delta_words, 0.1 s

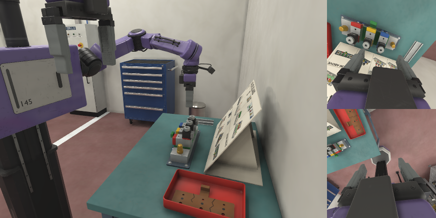R -138 43 369, 0 100 0, -47 0 -88, 94. L 111 271 826, 1 100 0, 16 0 99, 94. Base. Camera 468, -1 35 94, 100 2 0

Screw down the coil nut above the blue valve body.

R right 0 L left 19 up 15 away 2 ccw 26 B500500500
